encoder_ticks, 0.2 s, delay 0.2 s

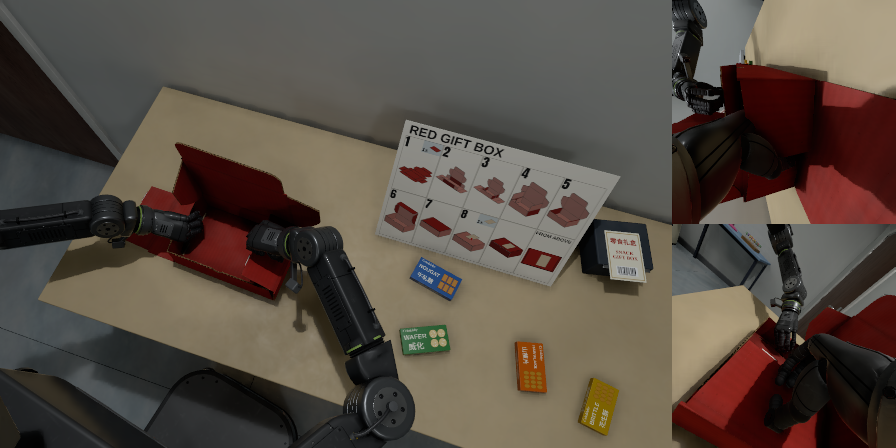R joints 66 30 -72 88 107 -58 -51, 497 12 103, -2 24 -97, -10 97 24, 12, tips 13 11 91, 17 34 93, 4 38 87, -9 37 84, -18 37 77. L joints 48 69 -74 112 80 -23 -71, 497 213 23, 65 -1 -76, 3 100 1, 0, tips 12 -34 103, 17 -44 105, 4 -43 105, -10 -42 102, -23 -41 92. Torso joints 661. Base. Camera 286 -288 1027, 34 19 -92, 48 -88 0
2803,2391,1231,3052,3264,1384,1463,12,13,11,91,17,34,93,4,38,87,-9,37,84,-18,37,77,2599,2832,1205,3324,2963,1788,1238,0,12,-34,103,17,-44,105,4,-43,105,-10,-42,102,-23,-41,92,661,0,0,2048

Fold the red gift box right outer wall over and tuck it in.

2841,2376,1184,3043,3232,1370,1503,14,13,11,90,17,39,98,4,38,91,-9,38,86,-18,38,80,2585,2829,1199,3314,2961,1819,1214,0,16,-62,88,16,-28,97,4,-35,101,-10,-40,101,-22,-39,91,660,0,0,2048
